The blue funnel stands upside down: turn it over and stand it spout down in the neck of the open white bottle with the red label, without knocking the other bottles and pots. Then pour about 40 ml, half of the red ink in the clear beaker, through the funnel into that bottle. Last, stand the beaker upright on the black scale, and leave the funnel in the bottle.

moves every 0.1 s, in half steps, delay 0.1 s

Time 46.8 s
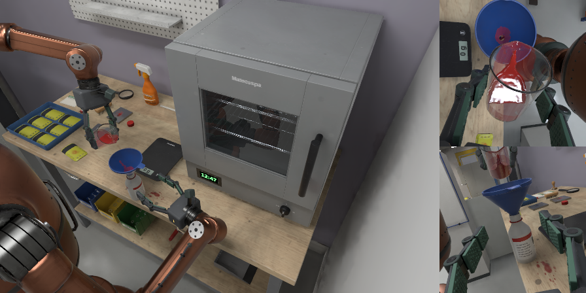C545 R437698400422500562562500578086e426727304 L397668429503596472435481426066e310590461

L496502502497500495500
L491504504493500490500
L487504506490500485500
L485506510485500478500
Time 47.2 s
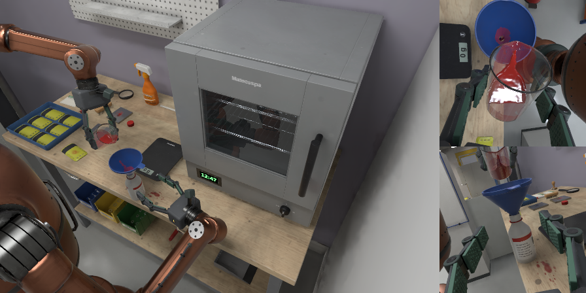C545 R438698400422500562562500578086e426727304 L396668430507595470434482427066e306592463

L481510511483500473500
L477518513480500467500
L474524515478500464500e397568530
L472532516476500463500e393582527
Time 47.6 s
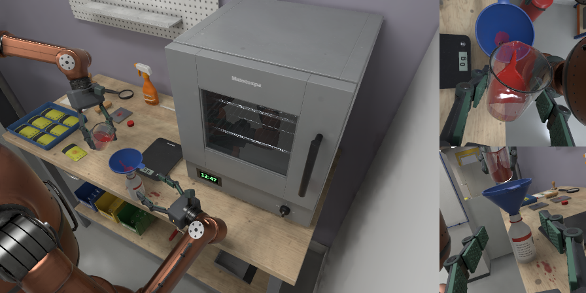C545 R438698400422500562562500578086e426727304 L393671432523589460431486429066e292601468

L474540515475500461500e395590522
L474546515475500461500
L475550517475500461500
L475552517476500463500
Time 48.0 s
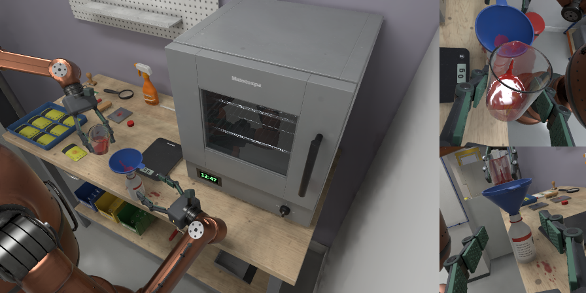C545 R437697400422500562562500578086e426728304 L389678434540576449429491431066e275616471

L478552519476500463500
L485550525479498466500
L496546533481496469500
R500500500 L512542543486494476500
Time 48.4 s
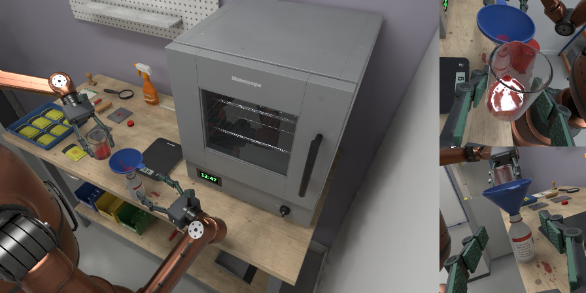C545 R437697400422500562562500578086e426728304 L386686438554559440428497431066e264634471

L528538549489492481500
L547538557491490486500e524556504
L564542565496488491500e544548508
L579544568497486495500e562540510
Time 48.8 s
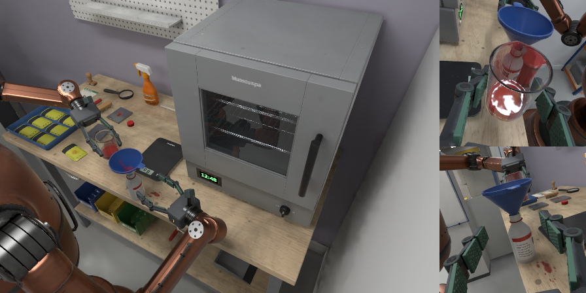C545 R437698400422500562562500578086e426728304 L392693447562550440431499428066e266644471

L588546568499484498500
L596546565500482500500
L599546563503482501500
L602548560503482501500
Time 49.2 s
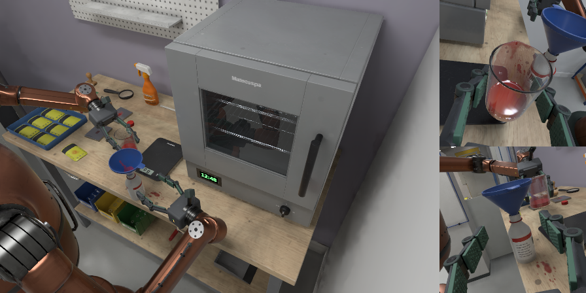C545 R437698400422500562562500578086e426727304 L407700458567549444437499423066e279651472

L600548556502482499500
L590550550502484499500
L578550542502484499500
L562546532503488501500
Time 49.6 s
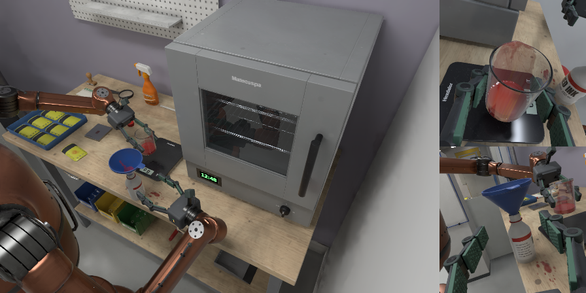C545 R437698400422500562562500578086e426727304 L422708466571549450443499418066e294658471

L548544526501490502500
L532536516501492502500
L518530509
L508522503
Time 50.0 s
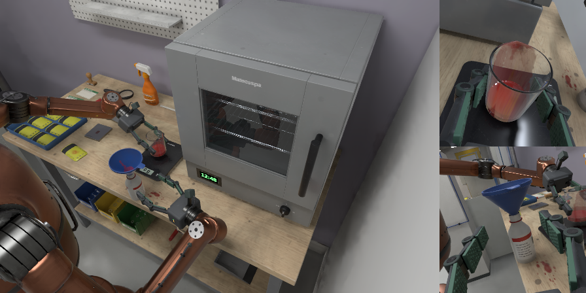C545 R438698400422500562562500578086e426727304 L429715469573550454447499415066e300662470

L502514504
L500508500
hold
hold
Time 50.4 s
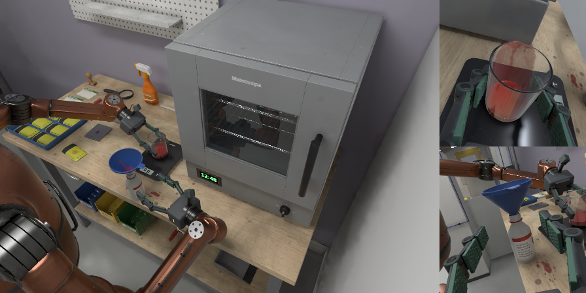C545 R438698400422500562562500578086e426727304 L429717470574550454448499415066e301663469

hold
hold
hold
hold
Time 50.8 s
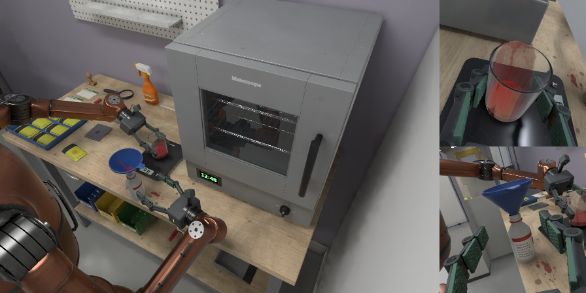C545 R437698400422500562562500578086e426727304 L429717470573550454448499415066e301664469

hold
hold
hold
hold
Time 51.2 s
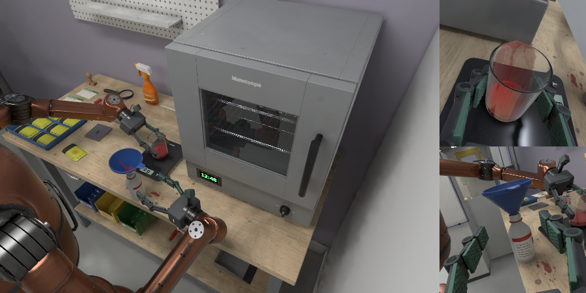C545 R437698400422500562562500578086e426727304 L429717470573550454448499415066e301664469

L500500500
L500504500
L500508500
L500510500
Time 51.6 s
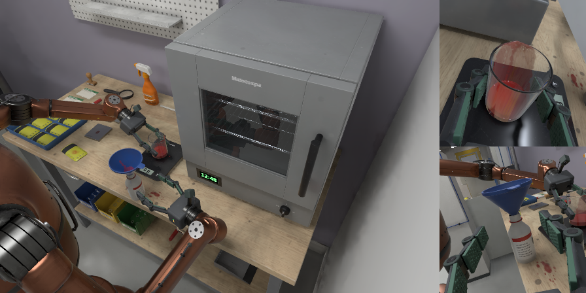C545 R437698400422500562562500578086e426727304 L429718470573550454447499415066e301664469

L500510500
L500508500
L500506500
hold
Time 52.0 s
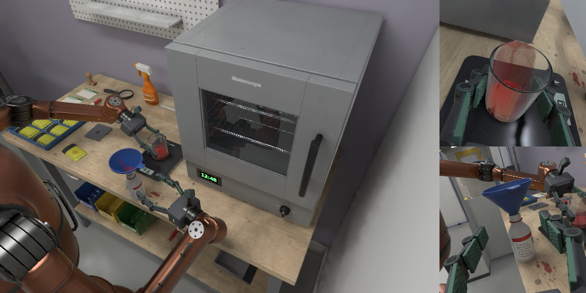C545 R437698400422500562562500578086e426727304 L429719470574550454447499415066e301665469

hold
L500504500500500500500
Le499494503
L500500500e500500500
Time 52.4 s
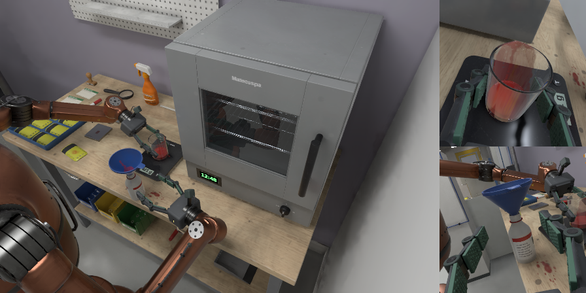C545 R437698400422500562562500578086e426728304 L429719470574550454448499415066e301665469

hold
hold
hold
hold
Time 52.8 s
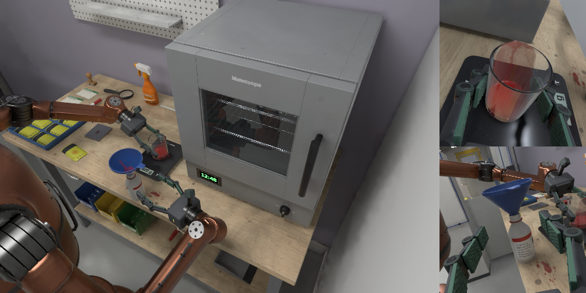C545 R437698400422500562562500578086e426728304 L429719470574550454447499415066e301665469

hold
hold
hold
L500500500500500500532
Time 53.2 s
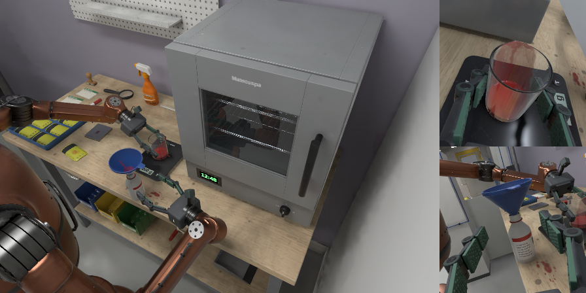C545 R437698400422500562562500578086e426728304 L429719470574550454447499415066e301665469

hold
hold
hold
hold
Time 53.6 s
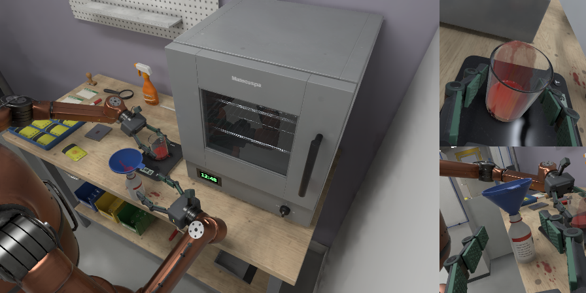C545 R437698400422500562562500578086e426728304 L429719470574550454447499415090e301665469

hold
hold
L495498503
L489496505500500500506
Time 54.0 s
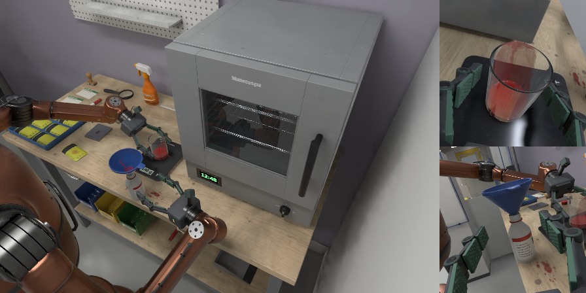C545 R437698400422500562562500578086e426728304 L429719470574550454447499415098e301665469

L477488513
L467480518
L454468524
L444458527
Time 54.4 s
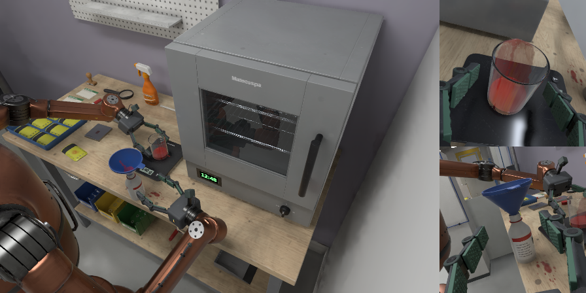C545 R437698400422500562562500578086e426728304 L425717472574550454448499415104e297663470

L434446525
L426438522
L427434515
L431434509
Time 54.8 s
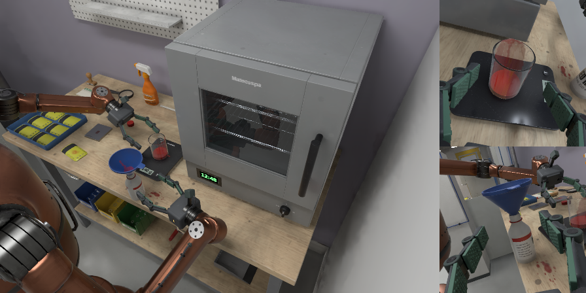C545 R437698400422500562562500578086e426728304 L414707476574550455448500415104e286658472

L445444502
L460458499
L477476498
hold
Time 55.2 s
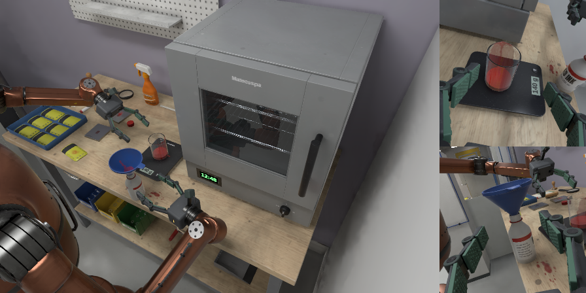C545 R437698400422500562562500578086e426728304 L406700477574550455448499415104e278653472

hold
hold
hold
hold
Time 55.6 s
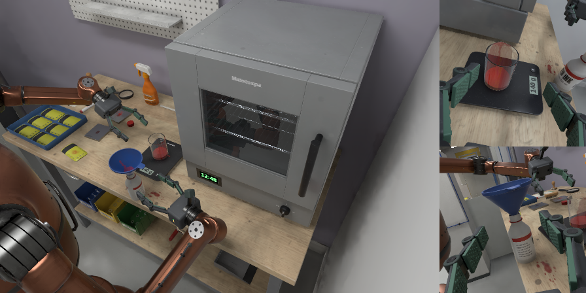C545 R437698400422500562562500578086e426728304 L406699477574550454447499415104e278652472

hold
hold
hold
hold
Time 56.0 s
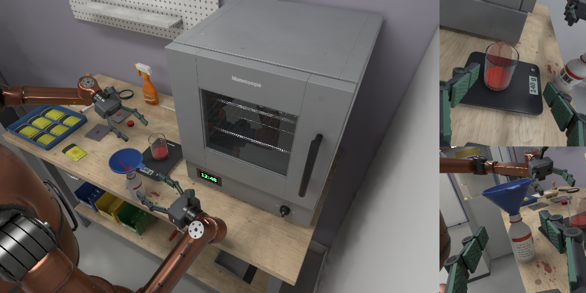C545 R437698400422500562562500578086e426728304 L406699477574550454447499415104e278653472

hold
hold
hold
hold
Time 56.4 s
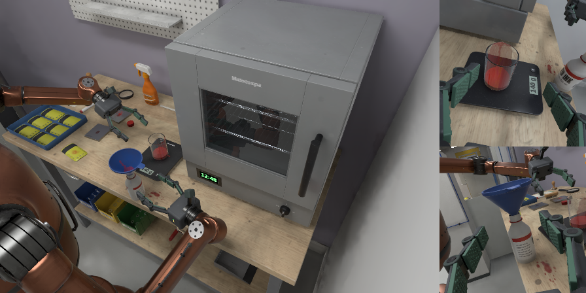C545 R437698400422500562562500578086e426728304 L406699477574550454447499415104e278653472

hold
hold
hold
hold
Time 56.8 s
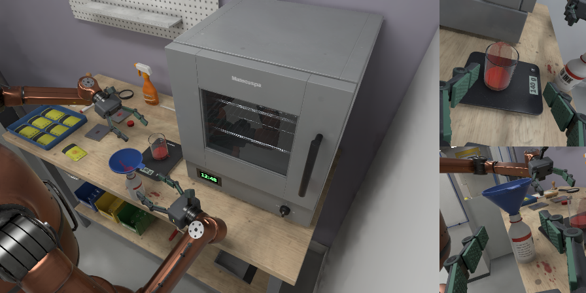C545 R437698400422500562562500578086e426728304 L406699477574550454447499415104e278653472

done
